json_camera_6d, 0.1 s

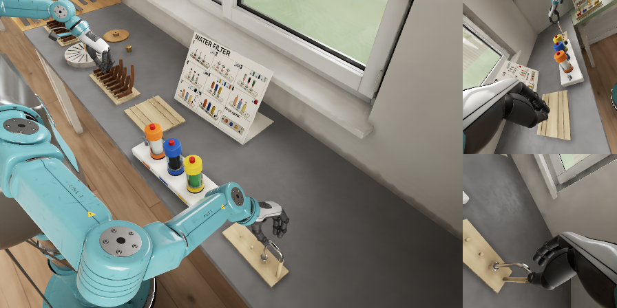R 102 211 871, 22 84 50, 78 -45 42, 25, tips 15 27 124, 24 67 126, 7 67 126. L -469 -316 1255, -1 69 73, -97 -20 17, 0, tips 15 -43 123, 24 -50 125, 6 -51 124. Base. Camera 948, 0 -68 -73
{"right": {"position": [0.102, 0.211, 0.871], "rotation": [-0.581, -0.297, 0.758, 0.784, -0.453, 0.423], "gripper": 0.025, "thumb": [0.015, 0.027, 0.124], "index": [0.024, 0.067, 0.126], "middle": [0.007, 0.067, 0.126]}, "left": {"position": [-0.469, -0.316, 1.255], "rotation": [-0.259, 0.699, -0.666, -0.966, -0.195, 0.171], "gripper": 0.000, "thumb": [0.015, -0.043, 0.123], "index": [0.024, -0.050, 0.125], "middle": [0.006, -0.051, 0.124]}, "base": [0.000, 0.000, 0.000]}

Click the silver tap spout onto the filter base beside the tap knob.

{"right": {"position": [0.102, 0.215, 0.877], "rotation": [-0.561, -0.315, 0.766, 0.800, -0.442, 0.405], "gripper": 0.025, "thumb": [0.015, 0.027, 0.125], "index": [0.024, 0.067, 0.126], "middle": [0.007, 0.067, 0.126]}, "left": {"position": [-0.469, -0.316, 1.255], "rotation": [-0.259, 0.699, -0.666, -0.966, -0.195, 0.171], "gripper": 0.000, "thumb": [0.016, -0.050, 0.121], "index": [0.023, -0.045, 0.123], "middle": [0.006, -0.049, 0.123]}, "base": [0.000, 0.000, 0.000]}
